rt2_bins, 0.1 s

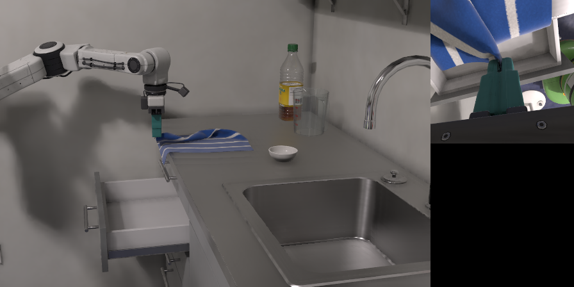R 373 -594 957, 0 0 -100, -99 11 0, 3. Camera -1386 -374 1452, 93 -22 -29, -22 -97 0

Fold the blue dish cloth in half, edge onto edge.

0 123 129 123 128 128 128 243
